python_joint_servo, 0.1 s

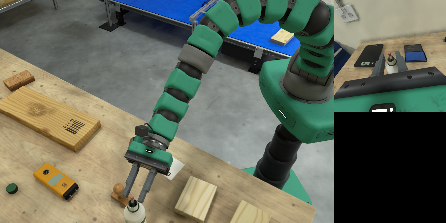R joints -37 15 31 22 80 10 28, 698 332 168, 52 79 -31, 83 -55 0, 30. Torso joints 408. Camera 687 680 792, -14 -69 -71, -98 20 0
arm.servo_j([-0.652, 0.263, 0.536, 0.389, 1.397, 0.183, 0.496])
arm.gripper.move(0.030)
torso.move(0.408)

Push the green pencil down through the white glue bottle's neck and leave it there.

arm.servo_j([-0.653, 0.262, 0.534, 0.389, 1.397, 0.182, 0.500])
arm.gripper.move(0.036)
